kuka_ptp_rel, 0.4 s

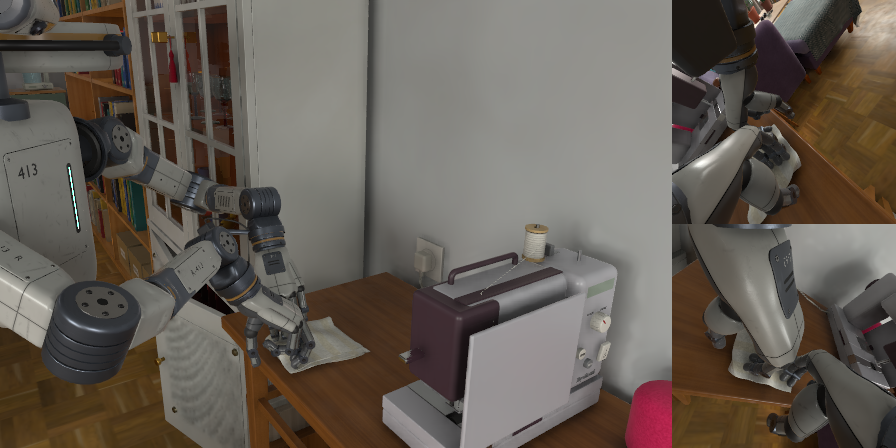R joints 65 9 -91 100 34 -77 70, 391 103 20, -7 -3 -100, 91 42 -7, 47, tips 15 15 124, 21 78 125, 4 77 125, -8 30 78, -19 32 73. L joints 13 58 -24 123 64 -70 -22, 362 191 30, 2 17 -99, -50 86 14, 36, tips 15 -21 124, 21 -72 126, 4 -72 126, -13 -72 122, -27 -75 109. Torso joints 492. Camera 651 -641 512, -20 93 -32, 98 21 0

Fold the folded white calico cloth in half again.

R: PTP_REL {A1 -0.05, A2 -0.01, A3 -0.05, A4 -0.05, A5 -0.07, A6 0.06, A7 0.01}
R: GRIP(47.4)
L: PTP_REL {A1 -3.73, A2 1.79, A3 2.35, A4 0.78, A5 0.68, A6 1.80, A7 -1.10}
L: GRIP(35.7)
